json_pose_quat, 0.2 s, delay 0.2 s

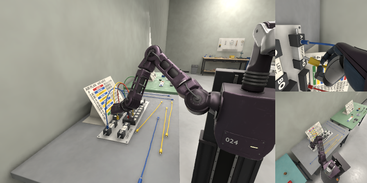R 19 -607 129, -62 -35 -70, 51 -86 -1, 0, tips 15 31 90, 16 45 91, 5 38 53, -8 36 47, -18 35 43. Base. Camera 640 -129 541, -83 -45 -31, -48 87 2
{"arm": {"position": [0.019, -0.607, 0.129], "rotation": [0.096, 0.891, 0.244, -0.372], "gripper": 0.000, "thumb": [0.015, 0.031, 0.090], "index": [0.016, 0.045, 0.091], "middle": [0.005, 0.038, 0.053], "ring": [-0.008, 0.036, 0.047], "little": [-0.018, 0.035, 0.043]}, "base": [0.000, 0.000, 0.000]}

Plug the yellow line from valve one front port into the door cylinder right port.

{"arm": {"position": [-0.025, -0.670, 0.109], "rotation": [0.165, 0.827, 0.320, -0.431], "thumb": [0.017, 0.049, 0.079], "index": [0.020, 0.027, 0.079], "middle": [0.005, 0.038, 0.052], "ring": [-0.009, 0.036, 0.047], "little": [-0.018, 0.036, 0.042]}}
